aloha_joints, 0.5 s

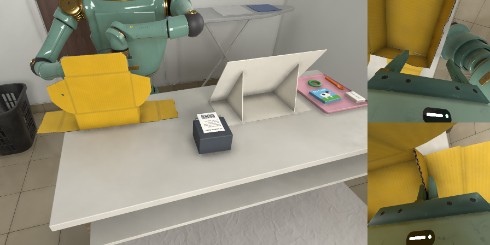R joints 44 35 -41 111 81 -122 84, 506 -207 797, 26 2 -97, 6 -100 0, 2. L joints 101 11 -96 107 118 -100 45, 400 -20 893, 1 -3 -100, -99 -13 0, 96. Torso joints 256. Base. Camera 1351 127 1400, -78 9 -62, 12 99 -1
[1.755, 0.198, -1.667, 1.873, 2.058, -1.741, 0.779, 0.87, 0.763, 0.606, -0.716, 1.933, 1.408, -2.127, 1.475, 0.02, 0.256, 0.000, 0.000, 0.000]

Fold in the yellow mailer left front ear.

[1.760, 0.385, -1.640, 2.017, 2.000, -1.662, 0.885, 0.76, 0.761, 0.600, -0.718, 1.909, 1.406, -2.118, 1.459, 0.00, 0.256, 0.000, 0.000, 0.000]
